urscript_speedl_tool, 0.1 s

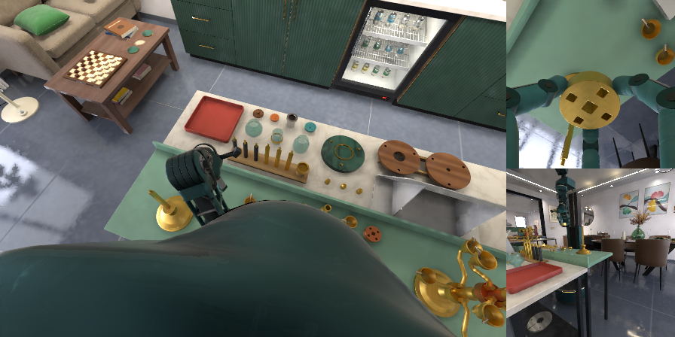R -134 606 270, -7 100 3, -12 3 -99, 53, tips 0 -35 152, 29 17 152, -31 18 152. Base. Camera 1651, 0 89 46, 100 0 0

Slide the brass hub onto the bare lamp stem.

speedl(in_tool([-0.235, 0.021, -0.054, 0.10, -0.16, -0.35]), a=5)
rq_move(188)
set_thumb([0.000, 0.000, 0.000])
set_index([0.000, 0.000, 0.000])
set_middle([0.000, 0.000, 0.000])
set_base([0.000, 0.000, 0.00])
